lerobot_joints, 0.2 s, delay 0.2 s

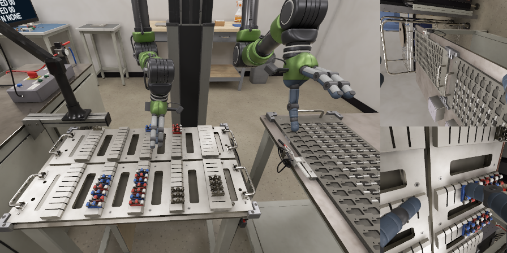R joints -15 -1 104 -6 -110 11, 510 -150 88, 57 -9 -82, 82 11 56, 69, tips 0 -34 145, 12 31 147, -12 74 147. L joints 0 14 113 0 -105 0, 671 221 303, 88 0 -47, -47 0 -88, 126, tips 0 75 145, 12 -74 147, -12 -74 147. Torso joints 694. Base. Camera 987 -71 512, -79 6 -61, 6 100 2
{"right_j1.pos": -15.2, "right_j2.pos": -1.3, "right_j3.pos": 104.4, "right_j4.pos": -6.5, "right_j5.pos": -110.1, "right_j6.pos": 11.4, "right_grip.pos": 55, "right_thumb_x.pos": 0.0, "right_thumb_y.pos": -34.1, "right_thumb_z.pos": 145.4, "right_index_x.pos": 11.5, "right_index_y.pos": 31.2, "right_index_z.pos": 147.0, "right_middle_x.pos": -11.5, "right_middle_y.pos": 73.7, "right_middle_z.pos": 146.7, "left_j1.pos": 0.1, "left_j2.pos": 14.4, "left_j3.pos": 113.3, "left_j4.pos": 0.2, "left_j5.pos": -105.5, "left_j6.pos": 0.2, "left_grip.pos": 100, "left_thumb_x.pos": 0.0, "left_thumb_y.pos": 75.2, "left_thumb_z.pos": 145.4, "left_index_x.pos": 11.5, "left_index_y.pos": -74.0, "left_index_z.pos": 146.6, "left_middle_x.pos": -11.5, "left_middle_y.pos": -74.0, "left_middle_z.pos": 146.6, "t1.pos": 693.6, "forward.pos": 0.0, "left.pos": 0.0, "turn_left.pos": 0.0}

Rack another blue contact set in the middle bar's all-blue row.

{"right_j1.pos": -8.4, "right_j2.pos": 7.8, "right_j3.pos": 94.6, "right_j4.pos": -20.4, "right_j5.pos": -107.0, "right_j6.pos": -39.0, "right_grip.pos": 55, "right_thumb_x.pos": 0.0, "right_thumb_y.pos": -33.8, "right_thumb_z.pos": 145.4, "right_index_x.pos": 11.5, "right_index_y.pos": 31.0, "right_index_z.pos": 147.0, "right_middle_x.pos": -11.5, "right_middle_y.pos": 73.6, "right_middle_z.pos": 146.8, "left_j1.pos": 0.0, "left_j2.pos": 14.4, "left_j3.pos": 113.3, "left_j4.pos": 0.2, "left_j5.pos": -105.5, "left_j6.pos": 0.2, "left_grip.pos": 100, "left_thumb_x.pos": 0.0, "left_thumb_y.pos": 75.2, "left_thumb_z.pos": 145.4, "left_index_x.pos": 11.5, "left_index_y.pos": -74.1, "left_index_z.pos": 146.5, "left_middle_x.pos": -11.5, "left_middle_y.pos": -74.1, "left_middle_z.pos": 146.5, "t1.pos": 693.6, "forward.pos": 0.1, "left.pos": 0.0, "turn_left.pos": 0.0}
